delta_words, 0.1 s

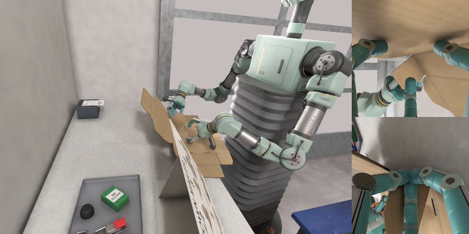R 15 504 988, -30 59 -75, 64 71 30, 0, tips 0 -9 143, 6 2 143, -5 4 142. L 129 518 867, -46 63 63, -52 39 -76, 66, tips 0 41 145, 35 -20 146, -36 -20 147. Base. Camera 549, 4 44 90, 100 -8 0

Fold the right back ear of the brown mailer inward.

R right 8 up 9 away 16 ccw 1 tipright 6 open 11t500494504i507506504m491504506 L up 3 tipaway 0 open 1t500501500i501500500m500500500 B500500500
